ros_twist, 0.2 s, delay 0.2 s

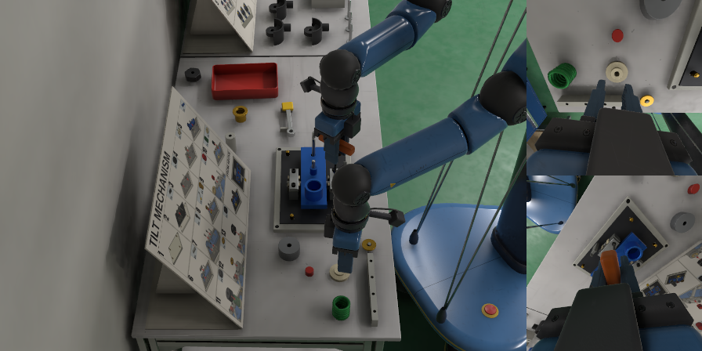R 537 21 154, 0 0 -100, 89 46 0, 21. L 608 213 57, 1 0 -100, -59 -81 0, 30. Base. Camera 1071 986 1286, -24 -63 -74, -92 40 -4

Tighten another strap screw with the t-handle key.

right_twist: {linear: {x: 0.000, y: 0.000, z: 0.000}, angular: {x: 0.00, y: 0.00, z: -2.08}}
right_gripper: {position: 0.010}
left_twist: {linear: {x: 0.000, y: 0.000, z: 0.000}, angular: {x: 0.00, y: 0.00, z: 0.00}}
left_gripper: {position: 0.030}
cmd_vel: {linear: {x: 0.000, y: 0.000}, angular: {z: 0.00}}
